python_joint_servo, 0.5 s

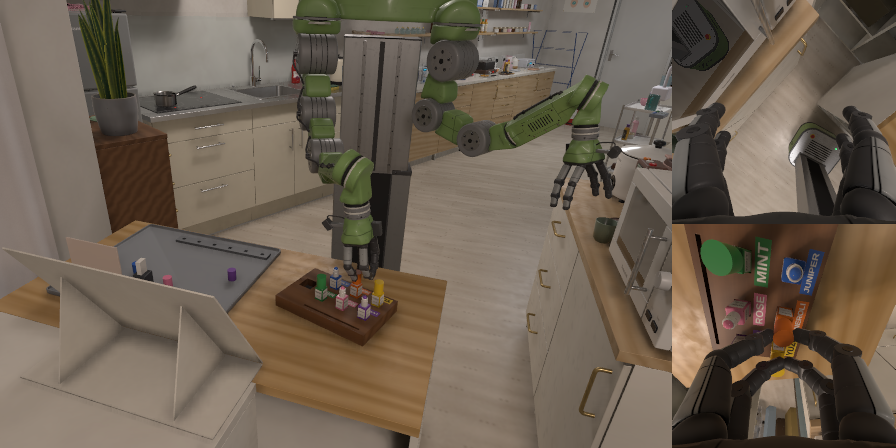R joints -15 12 37 60 142 129 -9, 563 -32 99, 5 16 -99, -94 35 1, 17, tips 18 -17 146, 18 16 146, -18 5 144, -18 -6 144. L joints 45 -14 79 64 70 -159 141, 391 510 253, 15 15 -98, 46 -89 -6, 126, tips 18 74 147, 18 -74 147, -18 -74 147, -18 74 147. Torso joints 812. Base. Camera 1491 -75 672, -90 -3 -43, -5 100 4
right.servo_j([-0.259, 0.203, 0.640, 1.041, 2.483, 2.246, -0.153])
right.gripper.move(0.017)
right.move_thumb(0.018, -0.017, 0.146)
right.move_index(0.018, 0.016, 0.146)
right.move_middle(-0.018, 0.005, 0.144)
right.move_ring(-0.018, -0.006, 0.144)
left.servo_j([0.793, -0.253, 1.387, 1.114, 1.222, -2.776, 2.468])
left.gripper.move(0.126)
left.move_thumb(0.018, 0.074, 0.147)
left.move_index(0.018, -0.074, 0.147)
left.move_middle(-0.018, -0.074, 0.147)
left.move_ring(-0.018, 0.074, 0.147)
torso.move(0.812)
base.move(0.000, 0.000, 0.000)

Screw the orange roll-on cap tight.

right.servo_j([-0.305, 0.212, 0.531, 1.189, 2.351, 2.201, 0.925])
right.gripper.move(0.002)
right.move_thumb(0.018, -0.005, 0.141)
right.move_index(0.018, 0.000, 0.139)
right.move_middle(-0.018, -0.007, 0.138)
right.move_ring(-0.018, 0.007, 0.138)
left.servo_j([0.793, -0.252, 1.387, 1.114, 1.221, -2.776, 2.467])
